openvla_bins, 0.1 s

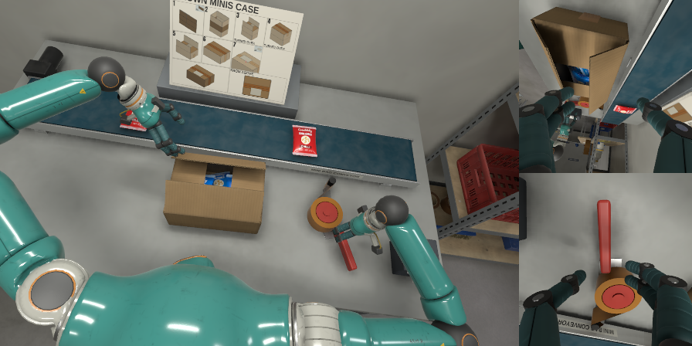R 274 180 921, -14 39 91, -95 19 -23, 55, tips 0 -37 146, 12 36 147, -12 35 147. L -220 -102 829, 45 46 77, -5 -84 53, 90, tips 0 54 146, 12 -53 147, -12 -52 147. Base. Camera 1745, 11 -46 -88

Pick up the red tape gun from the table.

127 134 139 127 129 129 112 128 128 128 128 128 128 128 128 128 128 128 128 128 128 128 182 128 128 128 128 128 128 128 128 128 128 128 128
